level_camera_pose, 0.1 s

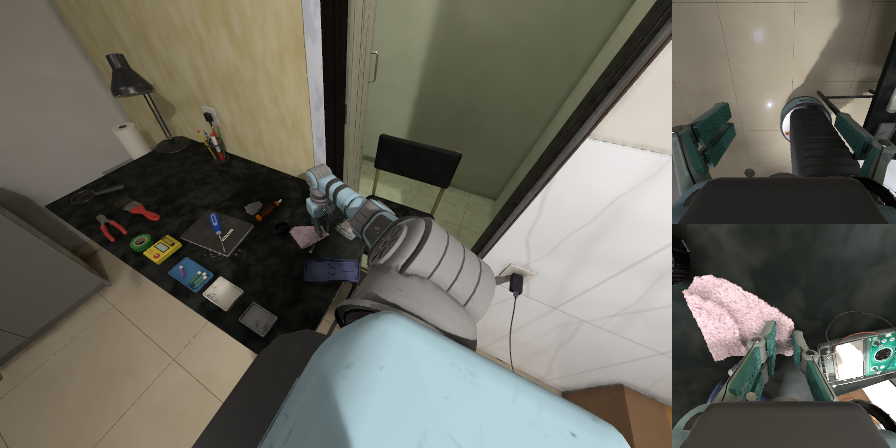R -49 648 545, -1 100 -1, 86 1 51, 20. L -567 440 4, 0 100 0, 50 0 87, 120. Camera 669, 0 75 66, 100 0 0
R488662386499600499586501551020 L358610251500600500550500587120

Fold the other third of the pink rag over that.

R487663386500600500586501551012
